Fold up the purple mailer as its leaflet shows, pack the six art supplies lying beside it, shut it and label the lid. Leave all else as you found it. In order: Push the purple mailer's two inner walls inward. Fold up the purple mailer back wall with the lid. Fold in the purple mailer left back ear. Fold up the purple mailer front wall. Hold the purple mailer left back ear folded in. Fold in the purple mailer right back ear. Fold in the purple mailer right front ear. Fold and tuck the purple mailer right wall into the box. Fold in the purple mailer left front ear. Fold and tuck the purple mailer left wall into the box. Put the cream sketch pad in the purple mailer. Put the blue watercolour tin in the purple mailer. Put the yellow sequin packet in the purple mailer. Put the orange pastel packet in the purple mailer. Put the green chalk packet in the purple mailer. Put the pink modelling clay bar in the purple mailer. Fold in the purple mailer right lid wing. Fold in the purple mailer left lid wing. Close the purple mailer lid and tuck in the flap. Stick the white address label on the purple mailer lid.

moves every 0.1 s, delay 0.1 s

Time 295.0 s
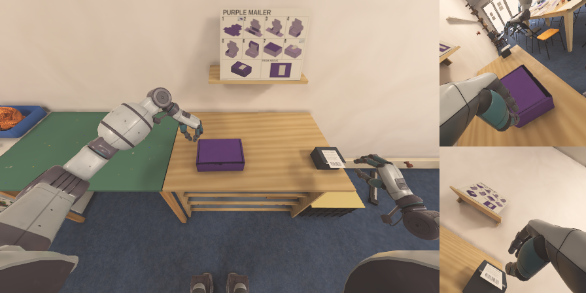C550 R656639341493561579495421561022t522536653i530579655m506579655e674532227 L466642387499600500400499497001t522456653i530435655m506435655e381604298 E500550

L500500500t500495500
L500500500500500500500t500495500
Lt500498499i500502499
Rt499496501i499506502m500497497 Lt500495498i500504498m500502499
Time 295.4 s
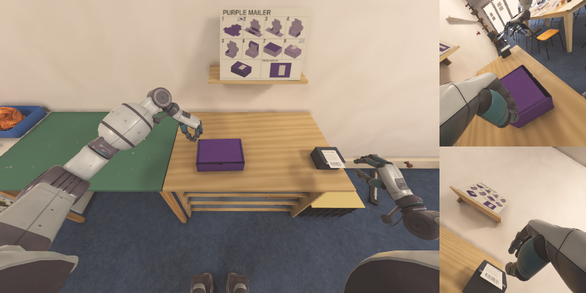C550 R656639341493561579495421561022t522536653i530579655m506579655e674532227 L466642387499600500400499497000t522451654i530435655m506436655e381604298 E500550

Rt499482503i497522503m501483484 Lt500493498i500506498
Rt499464502i494537501m502475462 Lt500493498m500502499
Rt501459498i494538497m502481453
Rt501467495i495529495m501493462 Lt501494498
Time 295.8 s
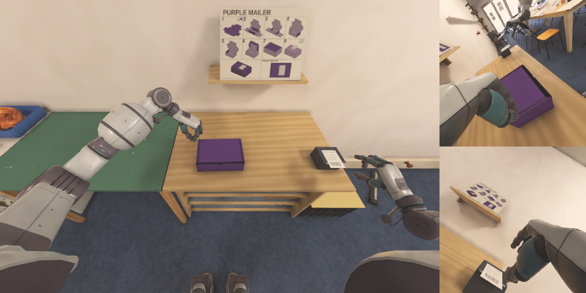C550 R656639341493561579495421561051t521511657i526608658m507557627e674532227 L466642387499600500400499497000t521450653i530436655m506437654e381604298 E500550

Rm501499479
Ri498507498m500498491
Rm500499493
hold
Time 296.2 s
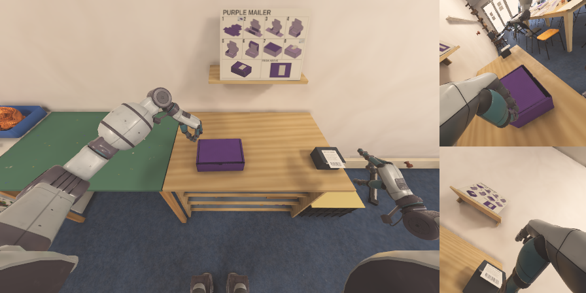C550 R656639341493561579495421561084t522487652i522629653m508553596e674532227 L466642387499600500400499497000t521450653i530436655m506438654e381604298 E500550

Rm500501497 Lt501491497i499507497m500502499
Lt501490497i499508497
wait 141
R500506500501501500500t500509502i500497501
R499512499503502500500t500512502i500494502
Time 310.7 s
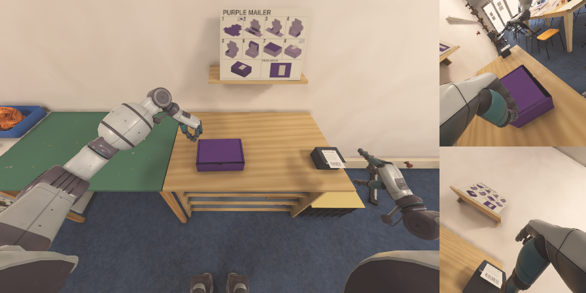C550 R656639341493561579495421561085t522487652i521629653m508554593e674532227 L466642387499600500400499497000t521449653i530436655m506438653e381604298 E500550

R498516499504503500500t500514501i500491501
R498515499505503500500t500512500i500490501
R498514500505503500500t500510500i500490500
R498515500505503501500t500510500i500490500
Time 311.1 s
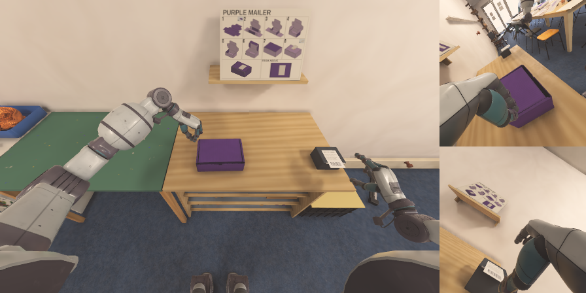C550 R655645341496557582497418556062t522503653i522618655m508554593e674541228 L466642387499600500400499497000t521449653i530436655m506438653e381604298 E500550

R499514500505503501500t500511500i500490500
R498514500505503500500t500511500i500489500
R498514500504503500500t500511500i500489500
R497515501504502500500t500510500i500489500
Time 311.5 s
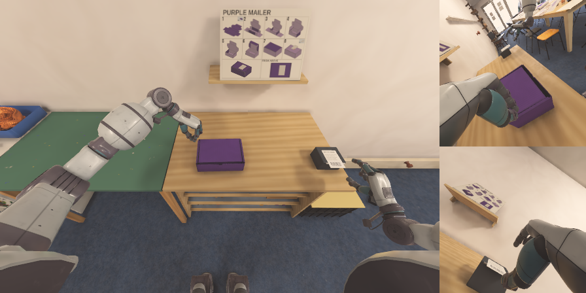C550 R655650341498551586499414551046t522514653i522606655m508554593e674548229 L466642387499600500400499497000t521449653i530436655m506438653e381604298 E500550

R498515501503502500500t500508500i500489500
R499515502503502500500t500508500i501489500
R500514503t500508500i501489500
R500514504t500500499i500496500
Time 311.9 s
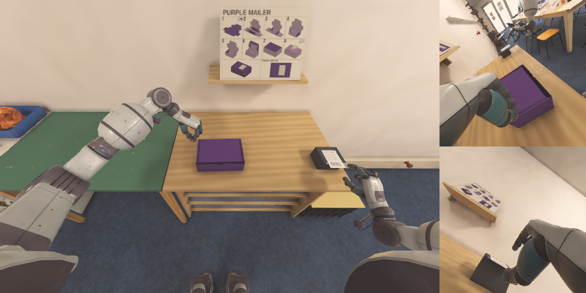C550 R654656341500547588501412547028t522525653i522593655m508554593e673556231 L466642387499600500400499497000t521449653i530436655m506438653e381604298 E500550

R500513505t501511497i502487497m500500497
R500513505t499500500i500497500m500501500
R500508503t500502501i500498501m500500501
Rt499500501i499502501
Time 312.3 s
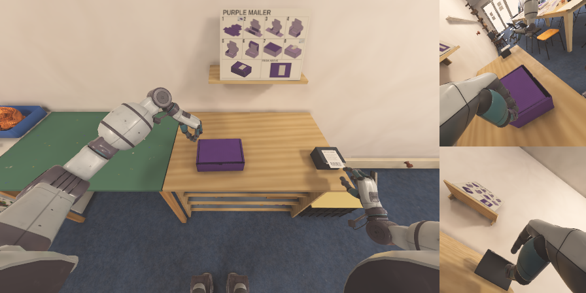C550 R654662344500547588501412547016t522532652i523582654m508554592e672563232 L466642387499600500400499497000t521449653i530436655m506438653e381604298 E500550

Rt501510498i501490497m500500499
Rt500502500i500499500m500501500
hold
Rm500500501
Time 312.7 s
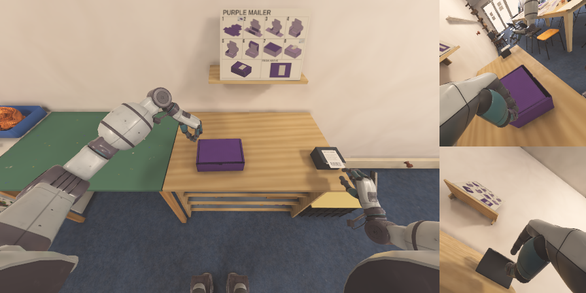C550 R654662344501547588501412547009t522537652i524578653m508554592e672563232 L466642387499600500400499497000t521449653i530436655m506438653e381604298 E500550

hold
R501501499
hold
hold
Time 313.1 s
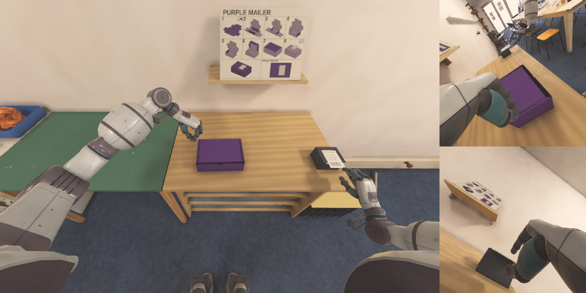C550 R655662343501547588501412547015t521533653i523583655m508555593e672563232 L466642387499600500400499497000t521449653i530436655m506438653e381604298 E500550

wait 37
R500500512
R500501523500500499500
R500501526
R500501520
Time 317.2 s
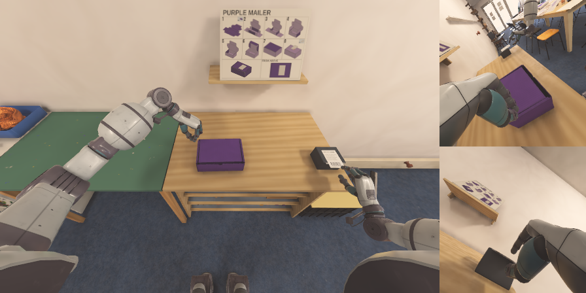C550 R655662348501547588501412547015t521533653i523583655m508554593e671565233 L466642387499600500400499497000t521449653i530436655m506438653e381604298 E500550

R500499517
R499499515
R498500510
hold
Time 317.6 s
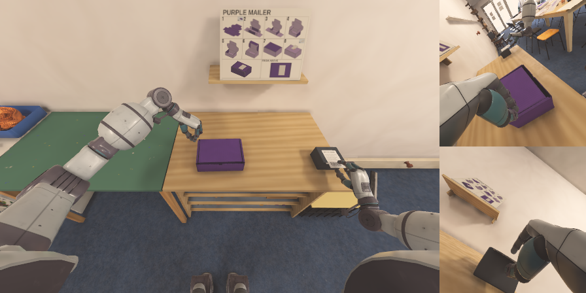C550 R654662355501547588500412547015t521533653i523583655m508554593e670568235 L466642387499600500400499497000t521449653i530436655m506438653e381604298 E500550

hold
Rt500502500i500497500
Rt500505500i500494500
hold
